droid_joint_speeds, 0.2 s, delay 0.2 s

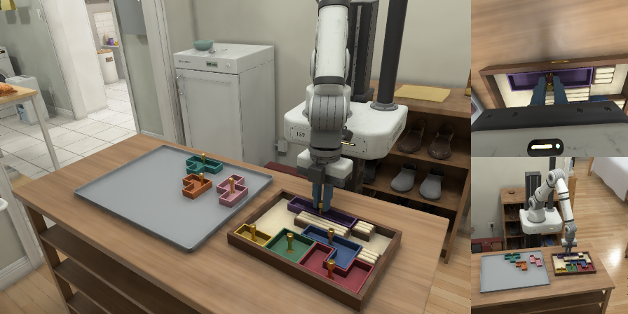R joints -21 33 118 0 29 26, 492 166 910, 0 0 -100, 8 100 0, 12. Torso joints 555. Base. Camera 1131 409 1378, -71 -54 -45, -58 81 -6

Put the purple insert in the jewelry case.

[-0.01, 0.00, 0.00, 0.00, 0.00, 0.01, 0.94, 0.000, 0.000, 0.000, 0.00]
